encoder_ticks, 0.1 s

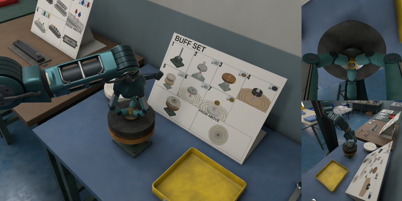R joints -2 23 74 35 -78 117, 540 77 143, 0 0 -100, -45 -89 0, 17, tips 0 -17 136, 15 9 137, -15 8 137. Torso joints 843. Base. Camera 384 -525 726, 26 71 -65, 94 -33 2
2026,2308,2891,2449,1163,3377,17,0,-17,136,15,9,137,-15,8,137,843,0,0,2048

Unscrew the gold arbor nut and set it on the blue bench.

2039,2363,2798,2499,1039,3153,13,0,-15,134,10,6,133,-8,5,133,843,0,0,2048
